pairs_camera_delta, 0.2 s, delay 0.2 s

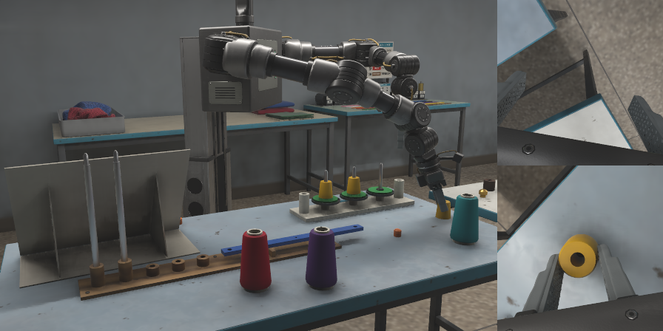R 586 120 1434, 36 92 15, -16 22 -96, 37. L 577 -87 1788, 2 98 22, 35 -21 91, 110. Camera 485, -2 -98 -22

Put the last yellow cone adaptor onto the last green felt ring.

R: position x=+0 y=-3 z=+0 grip=-6 | L: position x=+0 y=+0 z=+0 rotation rx=+0.0 ry=-0.1 rz=+0.0
